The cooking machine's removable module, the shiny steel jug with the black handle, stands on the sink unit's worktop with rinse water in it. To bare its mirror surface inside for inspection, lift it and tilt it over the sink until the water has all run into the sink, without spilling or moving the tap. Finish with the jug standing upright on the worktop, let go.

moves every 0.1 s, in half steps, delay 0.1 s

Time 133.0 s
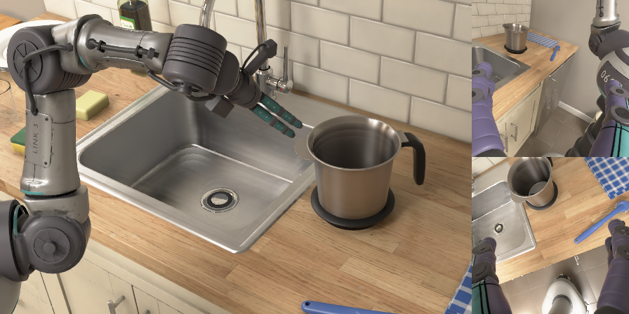C536 R498629456546573551557519420083t500450596i508549597m492549597e430608460 L345652502598507484485489402083t500550596i508451597m492451597e293631457

hold
R505512510502504501500t500504500i500496500m500496500
R512532525506512502500t500507500i500493500m500493500
R520548541511520504500t500510500i500490500m500490500
R524558548515526505500t500511500i500490500m500490500
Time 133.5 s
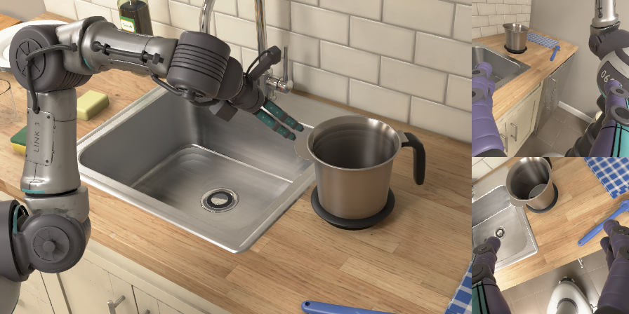C536 R500634460548572550552522418077t500455596i508544597m492544597e430609463 L345652502598507484485490402083t500550596i508451597m492451597e293631457

R523560550515530505500t500509500i500489500m500489500e501530551
R521558550515532505500t500507500i500489500m500489500e501534553
R520556547515532505500t500505500i500489500m500489500e501532547
R520556547517532506500t500505500i500489500m500489500e500532542
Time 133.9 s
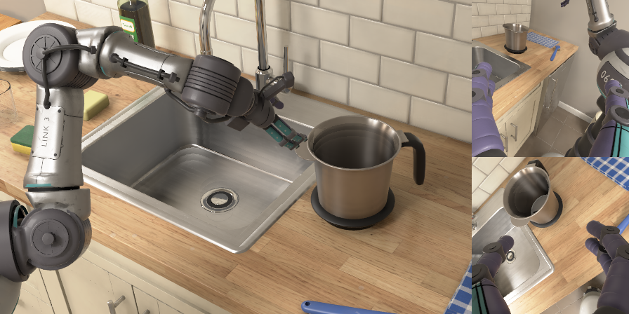C536 R505647471556568546531534411054t500465596i508531597m492531597e430615473 L345652502598507484485490402083t500550596i508451597m492451597e293631457

R520556545517532506500t500506500i500490500m500490500e501536540
R519556544517530506500t500507500i500495500m500495500e502538539
R520554545517530506500t500508500i500496500m500496500
R522554546514532507500i500499500m500499500
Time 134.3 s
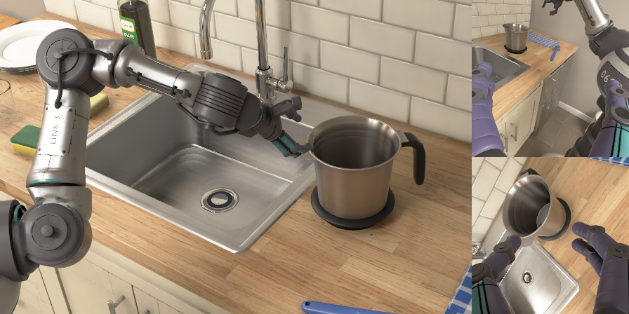C536 R509660481564566540508547412038t500472597i508522597m492522597e431623482 L345652502598507484485490402083t500550596i508451597m492451597e293631457

R524558546514532507500t500508498i500491498m500491498
R526560547517532506500t500501499i500499499m500499499
R531560546515530505500t500503499i500499499m500499499
R531560546513528505500t500500501i500503501m500503501e519548524
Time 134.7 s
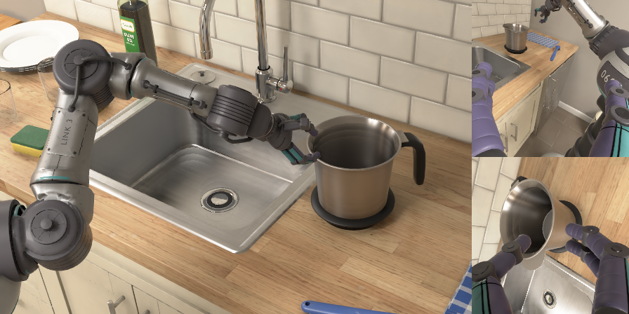C536 R516674493570565531481558420028t500478595i508518596m492518596e433634490 L345652502598507484485490402083t500550596i508451597m492451597e293631457

R529556539511520504500e521546518
R525548532508512503500
R519530519i500501500m500501500
R508510507
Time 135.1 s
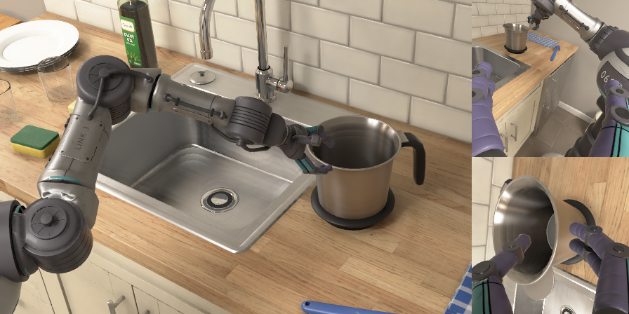C536 R522685500571565527472561426030t500479596i508520597m492520597e438642493 L345652502598507484485489402083t500550596i508451597m492451597e293631457

hold
hold
hold
R500504500
R506518502
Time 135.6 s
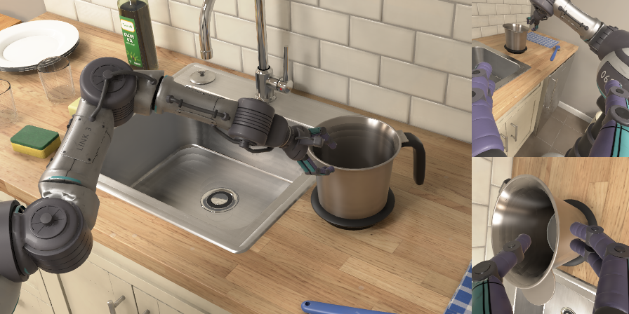C536 R522685500571565527472562426030t500479596i508520597m492520597e438642493 L345652502598507484485490402083t500550596i508451597m492451597e293631457

R512534502
R520542505
R523542508t500503500i500498500m500498500
R521534507t500505500i500495500m500495500
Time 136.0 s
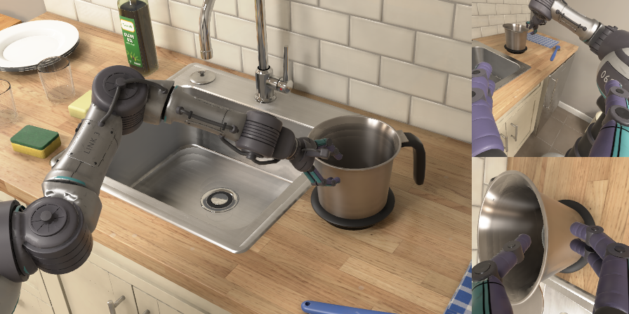C536 R525692501571565527472561426030t500479596i508520597m492520597e441646493 L345652502598507484485490402083t500550596i508451597m492451597e293631457

R517526506t500510497i500493498m500493498
R509514503t500502500i500499500m500499500
Rt500502500i500499500m500499500
R500500500t500512496i500492498m500492498
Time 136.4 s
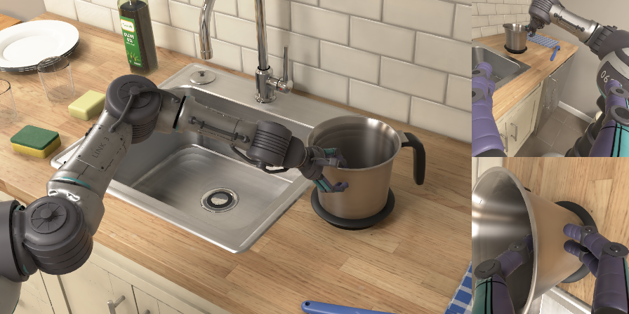C536 R528697502571565527472561426020t500484596i508516596m492516596e445650493 L345652502598507484485489402083t500550596i508451597m492451597e293631457

Rt500520491i500485495m500485495
Rt500526484i500479491m500479491
Rt500527480i500482490m500482490
Rt500524481i500485492m500484491
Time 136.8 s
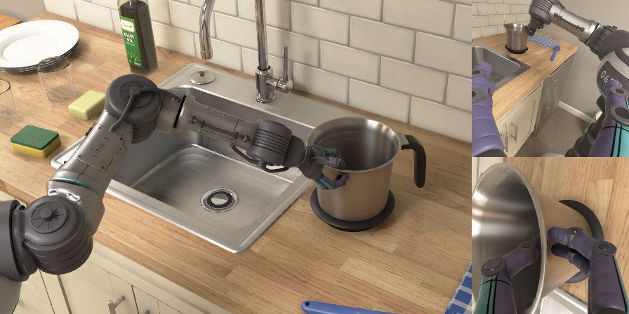C536 R528697503571565527472562426000t500493593i508502591m492505593e445650493 L345652502598507484485489402083t500550596i508451597m492451597e293631457

Rt500524482i500489495m500483491
hold
hold
Rm500483490
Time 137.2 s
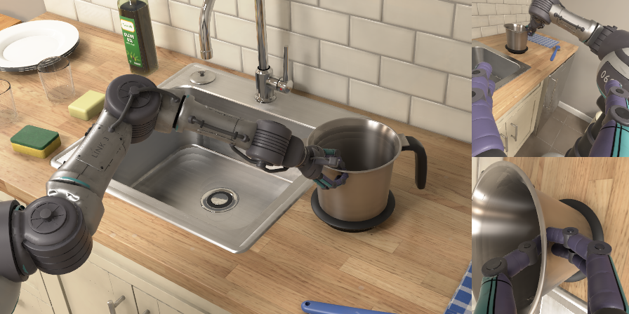C536 R528697503571565527472561426000t500493593i508501592m492505593e445650493 L345652502598507484485490402083t500550596i508451597m492451597e293631457

hold
R499502497
R490502492500506500500
R479500487500510500500e475504511
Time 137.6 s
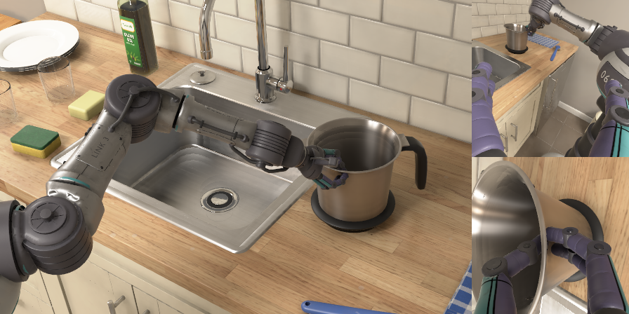C536 R527697502572565526471561427000t500493593i508501592m492505593e444650493 L345652502598507484485489402083t500550596i508451597m492451597e293631457

R467500480501514498500e461502514
R459500477501518498500e456494512
R453500476500520500500t500525481i500488493m500486492e457488508
R450500474500524500500e451486507
